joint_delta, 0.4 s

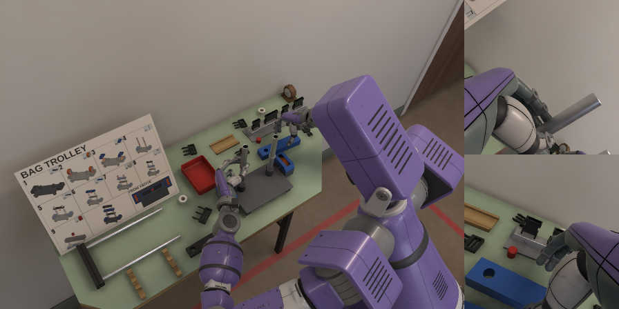R joints 43 49 -14 120 33 -82 56, 509 -278 68, 8 19 -98, 93 -36 0, 54, tips 15 12 124, 23 81 125, 6 81 125, -10 40 66. L joints 69 50 -65 114 131 3 16, 499 -11 182, -2 -100 -1, -100 2 1, 12, tips 15 -33 124, 23 -59 125, 6 -59 125, -10 -43 56. Torso joints 410. Base. Camera 59 634 1223, 37 -49 -79, -77 -63 3

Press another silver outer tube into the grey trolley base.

Rt500499500i500500500m500501500r500500500 L469488526489484485495488t503476491i498512495m500510495r500500500 B500500500
